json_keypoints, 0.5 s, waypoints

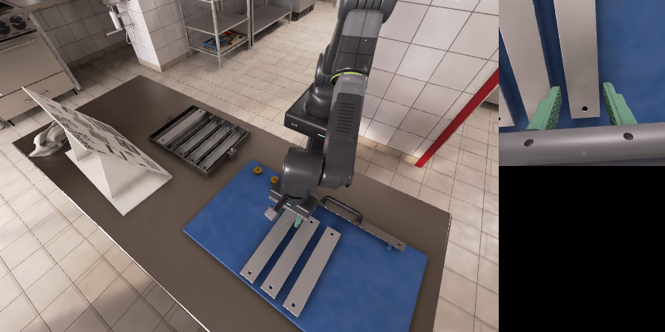R 629 137 922, 0 0 -100, -4 -100 0, 49. Base. Camera 923 223 1510, -51 -37 -78, -57 82 -2
{"arm": {"points": [629.1, 137.4, 1041.6, 630.8, 172.0, 921.6, 627.9, 102.6, 921.6]}, "base": [0.0, 0.0, 0.000]}

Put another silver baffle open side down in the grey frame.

{"arm": {"points": [628.6, 134.6, 1021.6, 630.3, 169.2, 901.6, 627.4, 99.8, 901.6]}, "base": [0.5, 0.5, -0.001]}
